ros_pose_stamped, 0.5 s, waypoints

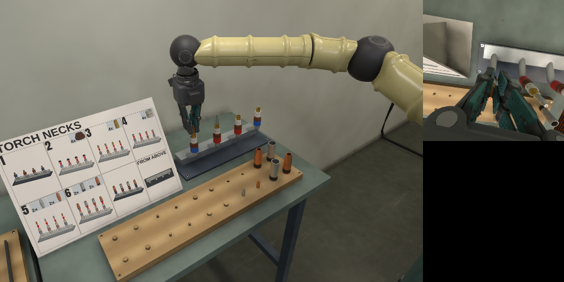R 828 137 150, 0 0 -100, -3 -100 0, 10. Camera 108 443 643, 72 -38 -58, -48 -88 -2
pose: {position: {x: 0.8277, y: 0.1368, z: 0.1499}, orientation: {x: -1.000, y: 0.017, z: 0.000, w: 0.002}}
gripper: {position: 0.0096}

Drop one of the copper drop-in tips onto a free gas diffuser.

pose: {position: {x: 0.8276, y: 0.1375, z: 0.1496}, orientation: {x: -1.000, y: 0.017, z: -0.001, w: 0.002}}
gripper: {position: 0.0278}
